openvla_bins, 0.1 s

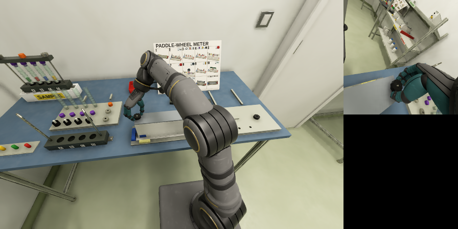R -145 4 529, 0 68 73, -79 45 -42, 26, tips 12 20 105, 20 60 106, 5 57 106. Base. Head -7 47. Camera 529, 0 -68 -73

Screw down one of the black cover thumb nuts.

129 128 128 127 156 158 27 129 133 126 127 125 127 128 125 127 128 128 128 128 128
